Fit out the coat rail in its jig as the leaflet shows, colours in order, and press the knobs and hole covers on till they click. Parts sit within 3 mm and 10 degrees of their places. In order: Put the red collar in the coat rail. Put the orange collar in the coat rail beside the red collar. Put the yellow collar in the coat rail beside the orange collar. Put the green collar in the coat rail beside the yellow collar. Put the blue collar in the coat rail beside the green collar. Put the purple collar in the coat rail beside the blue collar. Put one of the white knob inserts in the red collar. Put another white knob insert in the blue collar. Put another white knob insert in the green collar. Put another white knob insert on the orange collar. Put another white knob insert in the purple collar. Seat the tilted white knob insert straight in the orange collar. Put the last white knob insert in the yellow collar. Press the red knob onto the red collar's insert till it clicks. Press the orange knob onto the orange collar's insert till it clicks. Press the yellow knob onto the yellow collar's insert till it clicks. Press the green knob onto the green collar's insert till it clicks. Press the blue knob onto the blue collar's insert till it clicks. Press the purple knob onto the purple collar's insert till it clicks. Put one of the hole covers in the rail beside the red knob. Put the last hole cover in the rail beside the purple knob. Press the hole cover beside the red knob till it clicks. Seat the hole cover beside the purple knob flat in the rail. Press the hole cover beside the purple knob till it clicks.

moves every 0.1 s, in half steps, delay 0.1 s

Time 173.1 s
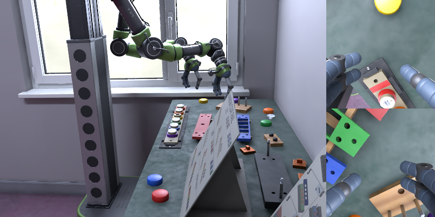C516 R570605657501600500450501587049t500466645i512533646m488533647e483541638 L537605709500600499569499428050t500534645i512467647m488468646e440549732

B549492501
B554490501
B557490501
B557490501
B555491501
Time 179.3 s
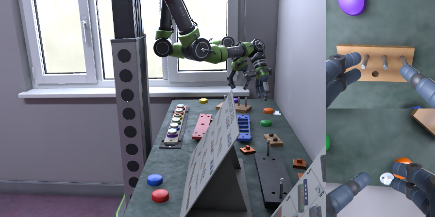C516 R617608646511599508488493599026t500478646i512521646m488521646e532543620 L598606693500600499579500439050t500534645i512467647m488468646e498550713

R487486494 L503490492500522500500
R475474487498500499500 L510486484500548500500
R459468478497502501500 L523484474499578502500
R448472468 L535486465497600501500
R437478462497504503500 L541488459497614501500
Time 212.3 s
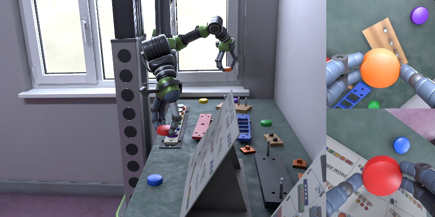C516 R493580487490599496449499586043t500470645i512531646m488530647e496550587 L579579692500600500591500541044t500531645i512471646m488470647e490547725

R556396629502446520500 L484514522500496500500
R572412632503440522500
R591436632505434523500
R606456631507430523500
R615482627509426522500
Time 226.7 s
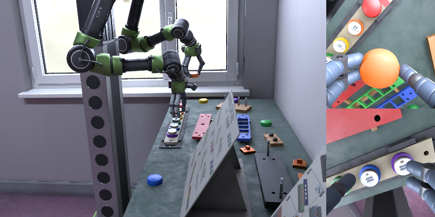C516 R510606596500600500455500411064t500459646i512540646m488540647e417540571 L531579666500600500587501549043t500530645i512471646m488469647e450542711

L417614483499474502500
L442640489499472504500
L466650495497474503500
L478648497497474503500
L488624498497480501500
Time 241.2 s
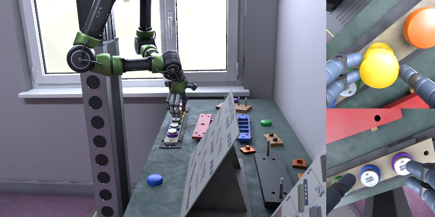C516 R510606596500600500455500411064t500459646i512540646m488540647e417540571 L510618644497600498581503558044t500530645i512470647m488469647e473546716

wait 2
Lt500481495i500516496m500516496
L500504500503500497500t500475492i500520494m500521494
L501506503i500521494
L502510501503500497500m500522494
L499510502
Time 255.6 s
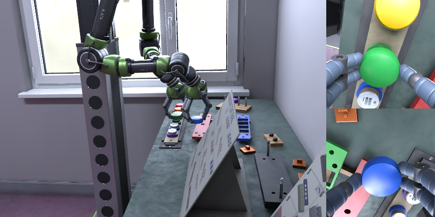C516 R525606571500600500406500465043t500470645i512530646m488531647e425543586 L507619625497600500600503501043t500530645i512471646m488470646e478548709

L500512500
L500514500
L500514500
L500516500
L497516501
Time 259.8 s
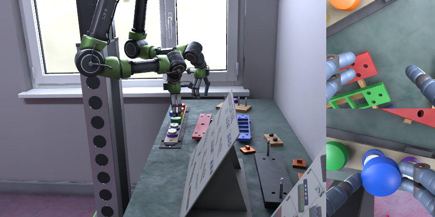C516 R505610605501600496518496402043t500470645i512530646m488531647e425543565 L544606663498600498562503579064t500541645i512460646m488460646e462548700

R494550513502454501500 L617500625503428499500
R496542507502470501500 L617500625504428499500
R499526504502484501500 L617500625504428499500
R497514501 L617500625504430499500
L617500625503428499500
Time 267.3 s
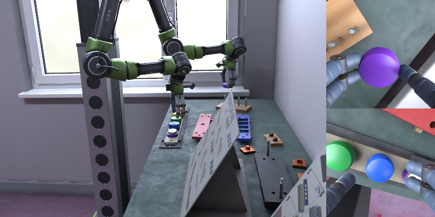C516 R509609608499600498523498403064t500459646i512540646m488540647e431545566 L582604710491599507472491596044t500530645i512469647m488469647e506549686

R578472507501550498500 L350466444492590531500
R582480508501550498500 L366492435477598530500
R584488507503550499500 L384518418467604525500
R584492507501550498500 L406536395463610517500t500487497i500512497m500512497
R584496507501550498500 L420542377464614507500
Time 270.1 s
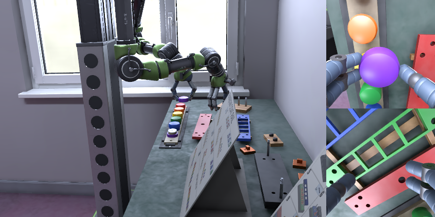C516 R555606611500600500431500428064t500459646i512540646m488540647e460552575 L519606651500600500595500469044t500530645i512469646m488470646e453537726

B511468500
B514456499
B517447499
B519442499
B519441500
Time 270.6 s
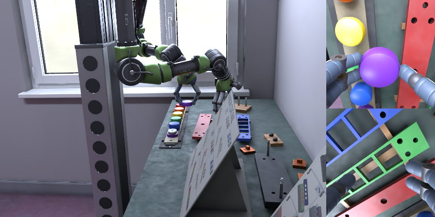C516 R558606589501600500430501428064t500459646i512540646m488540647e462552557 L522606629500600500595500469044t500530645i512469646m488470646e457537708

B518445500
B516452500
B512462499
B508475499
R496498505 B504489500
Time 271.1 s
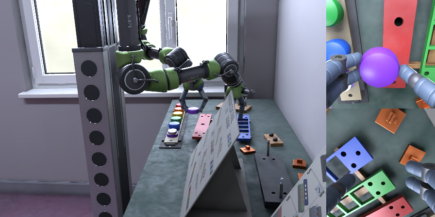C516 R562606562500600501430501428064t500459646i512540646m488540647e466552529 L526606602500600500595500469044t500530645i512469646m488470646e460537680

hold
hold
hold
hold
hold
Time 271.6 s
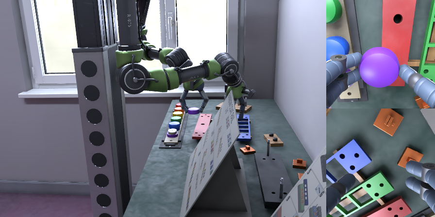C516 R562606562501600500430500428064t500459646i512540646m488540647e467552526 L526606602500600499595500469044t500530645i512469646m488470646e461537677

L475488481502514501500
L447482470501528503500
L410484454501544503500
L387496440501556503500
L384530437501562503500
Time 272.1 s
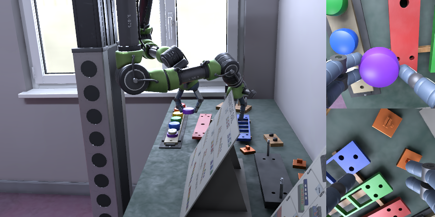C516 R562606561500600500430501428064t500459646i512540646m488540647e467552526 L518604596499600501589501455044t500530645i512469646m488470646e467536682

L396564443503564505500
L426582461503554505500
L455580477503540505500
L478556491501524503500
L490532497
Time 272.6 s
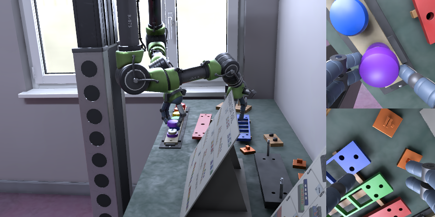C516 R563606561500600500430500428064t500459646i512540646m488540647e467552526 L502616588498600503567504426044t500530645i512469646m488470646e488539683

hold
hold
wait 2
Lt500485497i500514497m500514497
L497502501498500499500t500477493i500520494m500520494
L497506503497500497500t500476492i500521494m500521494
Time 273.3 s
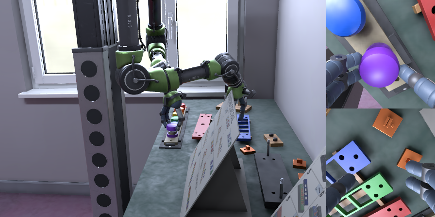C516 R562606561500600500430501428064t500459646i512540646m488540647e467552526 L501618587498600503565504424044t500530645i512469646m488470646e488539682

L497510503t500475492i500521494
L497512501
L498512499
L498512499
L498514499
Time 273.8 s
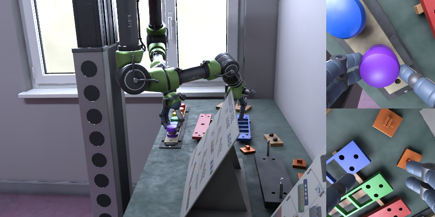C516 R562606562500600500430500428064t500459646i512540646m488540647e467552526 L501620588499600502565502424043t500530645i512470646m488470646e489539683

L498514499
L498516499
L500514500
L500512500
hold
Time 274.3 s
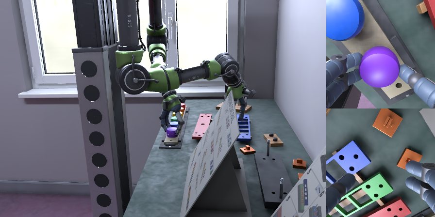C516 R562606562500600500430501428064t500459646i512540646m488540647e467552526 L501623588499600502565502424043t500530645i512470646m488470646e489539682

hold
hold
L500500500
hold
hold
hold
L498500499
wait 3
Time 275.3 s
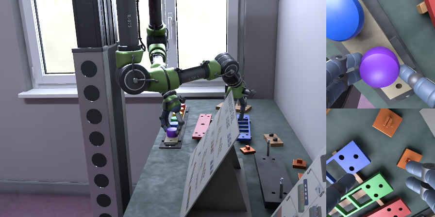C516 R562606562500600500430501428064t500459646i512540646m488540647e467552526 L501623588499600502565502424043t500530645i512470646m488470646e489539682

R498484499t500502500i500498500m500498500 Lt500478494i500519495m500519495
R498466499500502500500t500510500i500490500m500490500 Lt500490498i500509498m500509498
R496444499500504500500t500512500i500488501m500488500 Lt500501500i500499500m500499500
R493428496500504500500t500512500i500488500m500488500 Lt500502500i500498500m500498500
R490420492500506500500t500512500i500488500m500488500 Lt500503500i500497500m500497500
R485418489500506500500t500512500i500488500m500488500 L500496500t500503500i500497500m500497500
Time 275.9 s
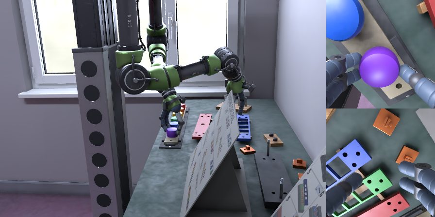C516 R562599561501600500429501429043t500469646i512530647m488530647e467552526 L501623588499600502565502424047t500532645i512468646m488469646e489539682

R478420484500506500500t500503499i500498500m500498500 L500476500t500509500i500492500m500492500
R471424480500506500500t500507498i500494499m500494499 L503450499500498500500i500493500
R461432472500506500500t500502500i500499500m500499500 L519416494500490500500
R450442465499506502500t500507499i500494499m500494499 L544396487500480500500
R442458458499506502500t500501501i500498500m500498500 L585412477500466500500
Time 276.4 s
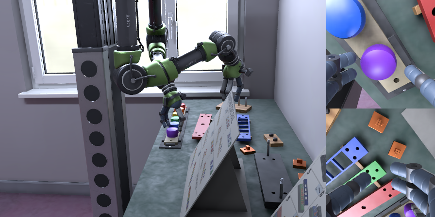C516 R558584558501600501427501432022t500480645i512520646m488520646e464551525 L502617588499600502566502425063t500540645i512461646m488461646e488539683

R437474454t500503499i500497499m500497499 L620444468501454498500
R432488451500506500500t500507497i500494498m500494498 L647476462501450498500
R433496449t500501500i500499500m500499500 L659490457501452498500
R432502451500506500500t500504499i500498500m500497500 L665496457501458498500
R437508454t500495502i500503501m500503501 L667498460501462498500
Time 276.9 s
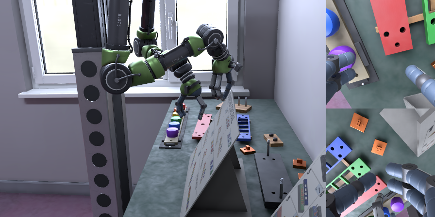C516 R546578550501600501424501435011t500487643i512514645m488515645e452550523 L524606582498600501584502446064t500541645i512460646m488460646e474544669

R449514464499504502500i500502501m500502501 L667500460501468498500
R462518473 L667500460501474498500
L667500458501478498500
L667500458501482498500
L665498457501484498500
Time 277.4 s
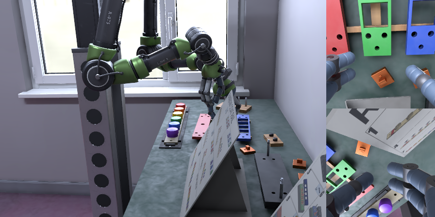C516 R537580543500600501423501437018t500482645i512517646m488517646e440547524 L556606574498600501594502465064t500541645i512460646m488460646e482551643

R498502499500502500500 L665498457501486498500
L663498458499488497500
L658506459499490497500
L635538466
L605572473
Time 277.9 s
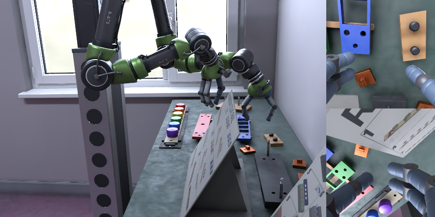C516 R537581542500600501422500437018t500482645i512517646m488517646e439546524 L589607565498600501596502474064t500541645i512460646m488460646e505550623

L564588485
L530580491
L509554499
L500530500
hold
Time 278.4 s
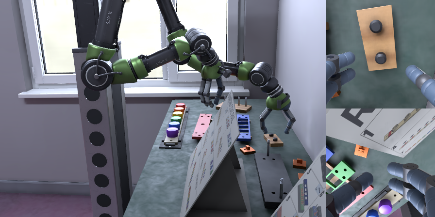C516 R537581542500600501422500437018t500482645i512517646m488517646e439546524 L603620562498600501597502475064t500541645i512460646m488460646e518545615

R497498501
hold
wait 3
L497498501
R497500503
L497498501
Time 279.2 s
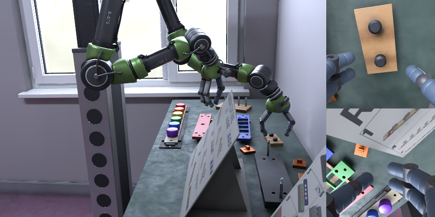C516 R536581542500600501422501437018t500482645i512517646m488517646e439546524 L603622562499600500597501475064t500541645i512460646m488460646e518545615

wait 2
L497502501t500496500i500504500m500504500
L497506501t500488500i500512500m500512500
L499510502
L500514500t500488500i500512500m500512500
L500518500t500489500i500511500m500512500
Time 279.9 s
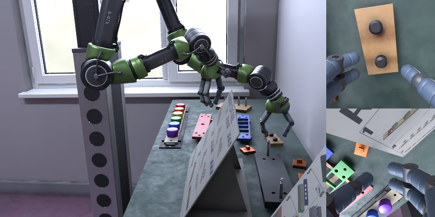C516 R536581542500600501422500437018t500482645i512517646m488517646e439546524 L603623562499600500597501475048t500533645i512468646m488468646e518545615

L498524499t500489500i500511500m500511500
L497522501t500498500i500502500m500502500
L497516501t500490497i500508498m500508498
Lt500499500i500501500m500501500
Lt500490497i500507498m500508498
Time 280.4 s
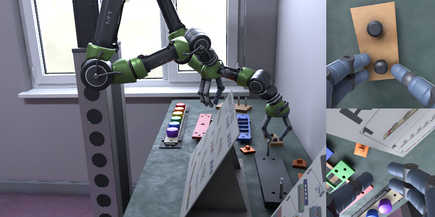C516 R536581542500600501422501437018t500482645i512517646m488517646e439546524 L603627562498600500597502475026t500521645i512479646m488479646e519544614

Lt500501502i500500501m500501501
Lt500497500i500503500m500503500
Lt500490497i500509498m500508498
L499500502t500500501i500500501m500501500
Lt500504502m500497501
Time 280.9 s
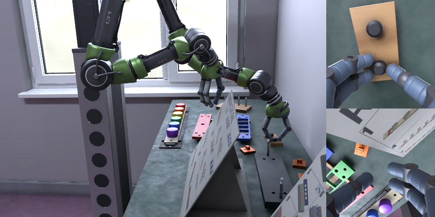C516 R536581542500600501422501437018t500482645i512517646m488517646e439546524 L603627562499600500597501475013t500514644i512484645m488485646e519544614

Lt500507503
Lt500506502m500496501
Lt500506501m500499500
Lt500506501
hold
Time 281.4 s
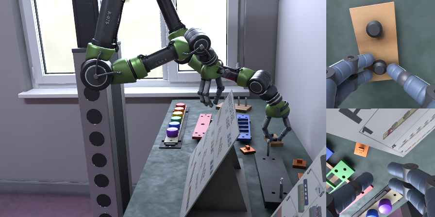C516 R536581542500600501422501437018t500482645i512517646m488517646e439546524 L603627562499600500597501475017t500517645i512483647m488482646e520544614

hold
hold
L497504501
hold
hold
hold
L497506501t500502501
hold
Lt500502502
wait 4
Lt500495500i500505500m500504500
Lt500494500
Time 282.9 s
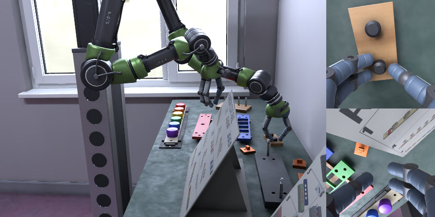C516 R536581542500600501422501437018t500482645i512517646m488517646e439546524 L603627561499600500597501475019t500518646i512483647m488483646e520544614

Li500505500
Lt500493499i500505500m500504500
Lt500499499i500506499m500504500
Lt500498499i500501499m500501500
Lt500495498i500503498m500502499
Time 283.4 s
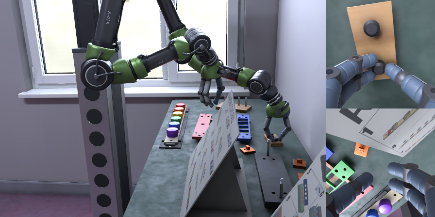C516 R536581542500600501422501437018t500482645i512517646m488517646e439546524 L603627561499600500597501475010t500514646i512488647m488487647e520544614

Lt500493498i500503499m500502499
Li500504499
Lm500503499
hold
hold
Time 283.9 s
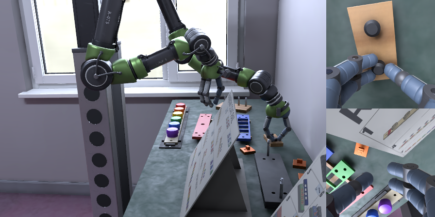C516 R536581542500600501422501437018t500482645i512517646m488517646e439546524 L603627561499600500597501475009t500513645i512488647m488487647e520544614

L495494503
L495476503
L496440505500492500500
L496396507500480500500
R497498501 L483376526500468500500
L464378551500460500500
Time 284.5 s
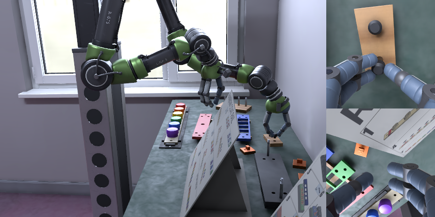C516 R536581542500600501422500437018t500482645i512517646m488517646e439546524 L603620562499600500598501479009t500513645i512487647m488487647e517545615

R510498514500496500500 L446404583500458500500
R530498537500492500500 L428442611500456500500
R557500565498486499500 L418472629502456501500
R585498589498484499500 L411490637502454501500i500505498m500504498
R606498602500486500500 L410496641502454501500
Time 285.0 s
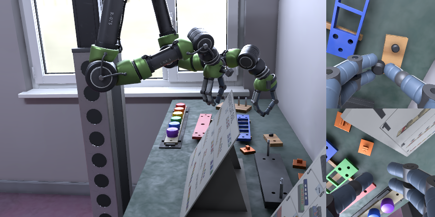C516 R540581546500600501424500435018t500482645i512517646m488517646e444548523 L593603577500600499600500506009t500513645i512487647m488487647e504550625

R620498604500490500500 L409500643502454501500
R630498597 L409500643502456501500
R638498587500500500500 L407500642502456501500
R645506570500504500500 L408500640502456501500
R649518553501510498500 L409500639502456501500
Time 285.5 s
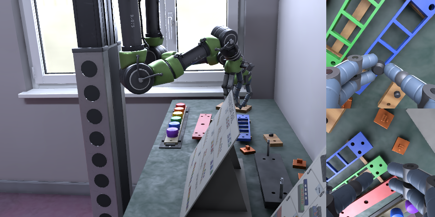C516 R563581565499600499429499430018t500482645i512517646m488517646e473552528 L576603605500600499593501536009t500513645i512488647m488487646e483551639

R648540538501512498500 L409502637502456501500
R640564522501514498500 L411504633503458499500
R624592513501514498500 L420510617503462499500
R601616506501514498500 L437516591502468501500
R575634501501514498500 L457516562502478501500
